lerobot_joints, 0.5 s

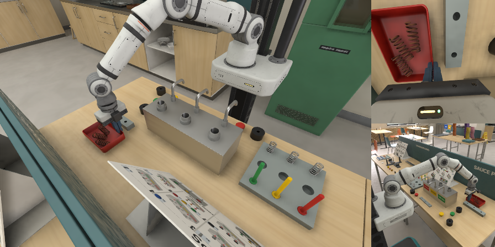R joints 20 64 66 0 49 70, 701 -230 33, 0 1 -100, -100 0 0, 2. Torso joints 580. Base. Camera 903 322 556, -55 -46 -70, -63 78 -2
{"j1.pos": 19.9, "j2.pos": 64.3, "j3.pos": 66.4, "j4.pos": 0.4, "j5.pos": 49.5, "j6.pos": 69.9, "grip.pos": 2, "t1.pos": 580.2, "forward.pos": 0.0, "left.pos": 0.0, "turn_left.pos": 0.0}

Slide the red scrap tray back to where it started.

{"j1.pos": 21.9, "j2.pos": 67.6, "j3.pos": 59.3, "j4.pos": 0.3, "j5.pos": 53.3, "j6.pos": 68.0, "grip.pos": 0, "t1.pos": 580.1, "forward.pos": -0.1, "left.pos": 0.0, "turn_left.pos": 0.0}
